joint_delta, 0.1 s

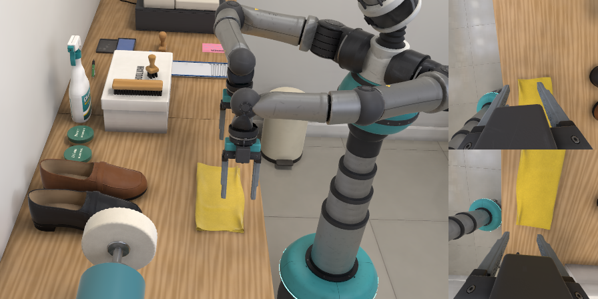R joints 102 61 -98 116 96 -89 11, 363 -216 123, 0 0 -100, 70 -72 0, 60. L joints 97 -10 -100 41 -92 89 -86, 535 -47 125, 18 17 -97, 69 -72 0, 60. Torso joints 281. Camera 1314 557 999, -61 -52 -60, -68 73 7

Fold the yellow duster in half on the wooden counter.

done
